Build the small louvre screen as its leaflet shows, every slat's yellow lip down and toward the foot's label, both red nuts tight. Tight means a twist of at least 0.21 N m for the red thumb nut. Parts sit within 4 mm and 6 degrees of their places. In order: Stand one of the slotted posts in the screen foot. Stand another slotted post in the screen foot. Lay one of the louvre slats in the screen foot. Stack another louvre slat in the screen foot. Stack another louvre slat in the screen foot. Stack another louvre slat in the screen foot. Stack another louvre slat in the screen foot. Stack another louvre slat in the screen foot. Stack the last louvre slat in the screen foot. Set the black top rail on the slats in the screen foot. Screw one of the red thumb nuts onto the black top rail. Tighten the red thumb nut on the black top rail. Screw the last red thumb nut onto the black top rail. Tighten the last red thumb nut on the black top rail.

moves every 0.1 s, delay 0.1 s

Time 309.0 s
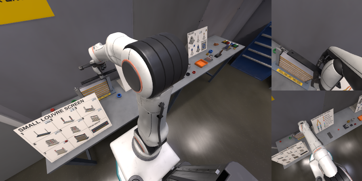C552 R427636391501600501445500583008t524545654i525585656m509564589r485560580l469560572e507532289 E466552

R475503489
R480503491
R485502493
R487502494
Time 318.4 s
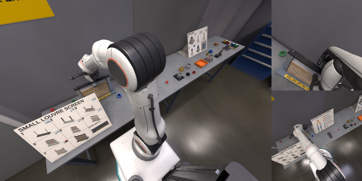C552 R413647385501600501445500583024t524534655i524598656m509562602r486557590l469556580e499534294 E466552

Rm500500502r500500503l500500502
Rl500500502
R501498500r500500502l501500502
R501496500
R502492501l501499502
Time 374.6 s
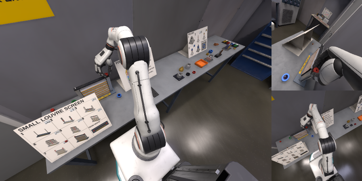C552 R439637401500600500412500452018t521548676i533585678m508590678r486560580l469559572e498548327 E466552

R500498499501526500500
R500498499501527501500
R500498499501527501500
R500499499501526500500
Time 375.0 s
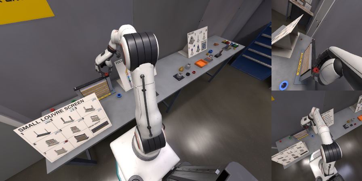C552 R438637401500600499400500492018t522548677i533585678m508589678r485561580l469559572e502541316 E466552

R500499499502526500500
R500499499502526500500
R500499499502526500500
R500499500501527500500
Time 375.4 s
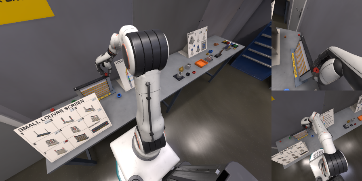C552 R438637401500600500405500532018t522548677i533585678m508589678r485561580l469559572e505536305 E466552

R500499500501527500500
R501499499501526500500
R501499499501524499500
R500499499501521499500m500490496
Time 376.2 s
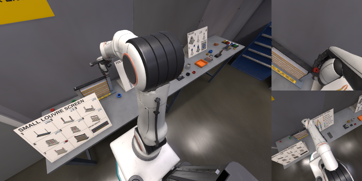C552 R438637401500600500444500583018t522548677i533585678m509589678r485561580l469559572e507533293 E466552

R501499500500518500500
R501499500500519499500
R501499500500520499500
R501499500500522499500
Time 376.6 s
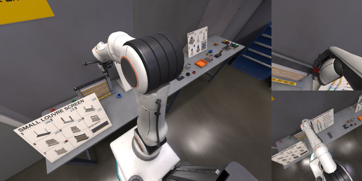C552 R438637401500600500474500596018t522548677i533585678m509589678r485561580l469559572e506533291 E466552

R501499501500525499500
R501499501500526499500
R501499501501527499500
R501499501501527499500
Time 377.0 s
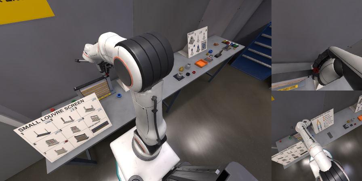C552 R439637401500600500508500600018t522548677i533585678m509589678r485561580l469559572e503534293 E466552

R501499501500527499500
R501499501499527499500
R501499501499526499500
R502499501500526500500
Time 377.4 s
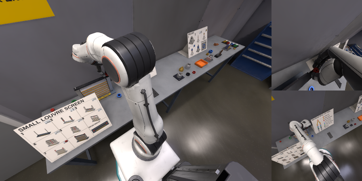C552 R439637401501600500552500585018t522548677i533584678m509589678r485561580l469559572e493537301 E466552

R502499500500524500500t500517495i499493498
R502499500499521499500
R502499501499517499500
R502500500499511500500
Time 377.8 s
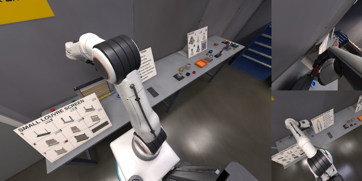C552 R439637401501600500575499566018t521547677i534584678m509589678r485561580l469559572e487540305 E466552

R502500500499506500500
hold
hold
Ri499494498m500492497
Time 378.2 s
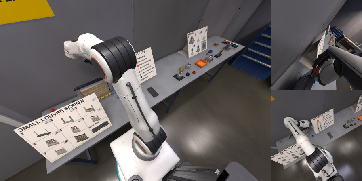C552 R439637401501600500580499559018t521547677i534584678m509589678r485561580l469559572e484542308 E466552

Rt500508498i500497499m500496499
Rt500499500i500501500m499500500
Rm500501500
Rt500499500i500502500m500502500
R502500499t500499500i500502500m500502500
Rt500497500i500503500m500503500
Rt500493499i500508500m500506499r500500504l500500503
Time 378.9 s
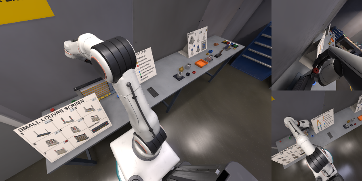C552 R439637401501600499580500560024t521544677i534586678m508591678r485561580l469559572e484542308 E466552

Rm500503499r500499506l501497507
Rt501497500r501495507l500498504
Rm500499500r500497507l501498506
R501499499500499500500r500501505l501499506
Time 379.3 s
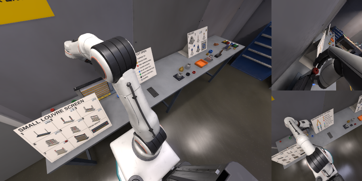C552 R439637401501600499580500560035t521538676i534594678m508595677r486559586l469557578e484542308 E466552

R501499499500497500500r500501505l501499505
R501499499500492500500
R500499499500487500500l501499501
R501498499500483500500r500499501
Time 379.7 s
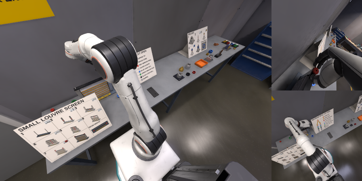C552 R439637401501600499576500565035t521538677i534594678m508595677r486558592l469556584e486542307 E466552

R502498498501478501500r500499501
R502498498501473501500
R501498498500469501500
R501498499500468501500
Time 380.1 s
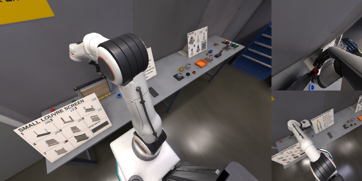C552 R439637401502600499545500589035t522538677i534594678m508595677r486557594l470555584e495536299 E466552

R502498498501468501500
R502498498501468501500
R502499498500469501500
R502499499500472501500
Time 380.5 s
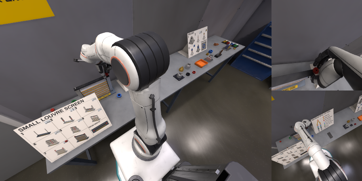C552 R438637401502600500498500600035t522538677i534594678m508595677r486557594l470555584e503533293 E466552

R503498499501477502500
R502498499500480502500
R502498500500481501500
R502498500500482501500
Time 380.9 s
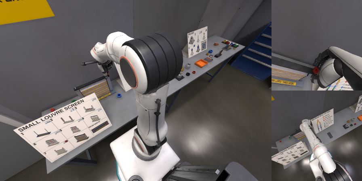C552 R438637401502600500466500594035t522538677i534594678m508595677r486557594l470555584e506533292 E466552

R502499500500483501500
R501499500500483501500
R501499500500482501500
R502499500499482501500
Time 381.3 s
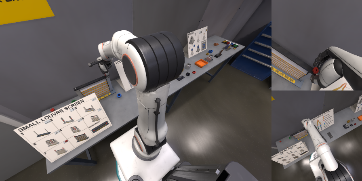C552 R438637401502600501442500581035t522538677i534594678m508595677r486557594l470555584e507533293 E466552

R502499500499481501500
R501499500499479501500
R501498500500476501500
R501499500499473501500
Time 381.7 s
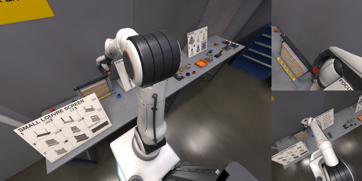C552 R439637401502600501418501557035t522538677i534594678m508595677r486557594l470555584e506534299 E466552

R502499499499471501500
R502499500499468501500
R502499500498468501500
R501500500498467501500
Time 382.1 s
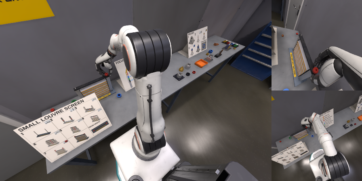C552 R439637401500600502401500514035t522538677i534594678m508595677r486557594l470555584e504538310 E466552

R501500500499467500500
R501500500499468500500
R501500500498470500500
R501500500498473499500
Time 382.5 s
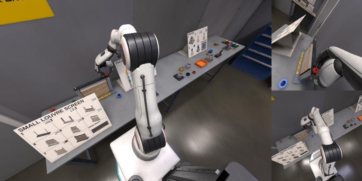C552 R439637401499600503406500465035t522538677i534594678m508595677r486557594l470555584e500545323 E466552

R501499500498478499500
R501499499498482499500
R500499499499487500500
R499499500499493500500
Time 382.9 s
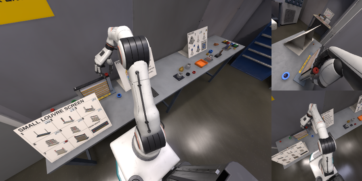C552 R439637401499600501422500437035t522538677i534594678m508595677r486557594l470555584e496551330 E466552

R500499499499497499500
R501500499499499499500
hold
hold
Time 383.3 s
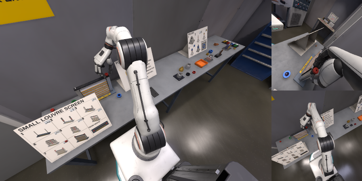C552 R439637401499600501425500434035t522538677i534594678m508595677r486557594l470555584e495552332 E466552

hold
R500499499t500505500i500496501m500497501
Rt500506500m500496501
Rt500506500i500494500m500495500
Rt500505500i500493500m500494500
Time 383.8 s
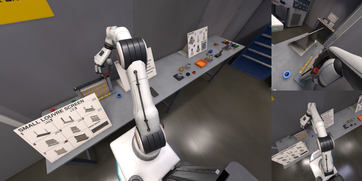C552 R439637401499600500425500434028t522542677i534591679m508592678r486557594l470555584e495552332 E466552

Rt500505500i500493500m500499500
R501499499t500505499i500493499
R501499499t500505498i499496498m500496498
Rt501510497i498495498m500492497r500500496l500501497
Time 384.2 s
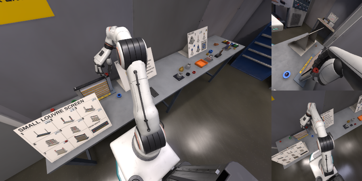C552 R438637401499600500425500434019t522547677i534584679m509590678r486557594l470555584e495552332 E466552

Rt501512496i498494498m500491497l501501496
Rr500500496l501501496
Rr500500496l501501496
Rr500500496
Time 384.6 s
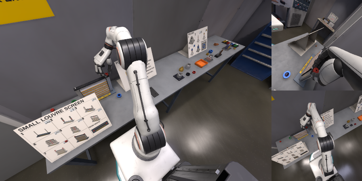C552 R438637401499600500425500434018t522547676i534584678m509589678r486557589l470556580e495552332 E466552

Rr500501496l500501497
Rr500501496l500501497
hold
R501498499500501500500r499501496l500501497
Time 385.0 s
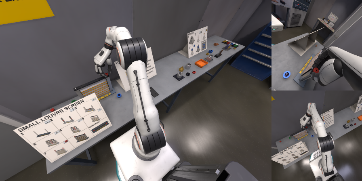C552 R438637401499600500425500434018t522547676i534584678m509589678r486558583l470558575e495552332 E466552

R501498500500503500500
R501498500500507500500
R501498499501512500500t501512497r500502498l500501499
R500498499501517500500t501514496i499493497
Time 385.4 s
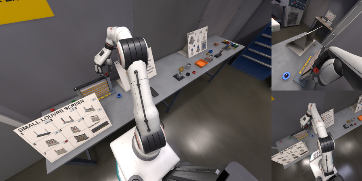C552 R438637401500600500418500442018t522547676i534584678m509589678r486559580l469559573e497550329 E466552

R500498499501523500500t501516495i499492497m500490496r500502499
R501498499501527501500t501517495
R501498499501529501500
R501498499501530501500
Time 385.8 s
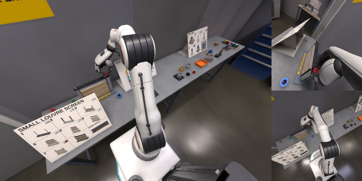C552 R438637401500600500404500472017t522548676i534583678m509589678r486561580l469559572e500545323 E466552

R501498499501529500500
R501498499502529500500
R500498499502529500500
R500499499502529500500
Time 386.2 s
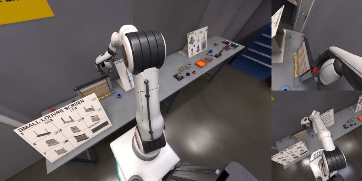C552 R438637401500600500401500517017t522548676i534583678m509589678r486561580l469559572e504538311 E466552

R500499499502529500500
R500499499502528500500
R501499499501525500500
R501499500501523500500
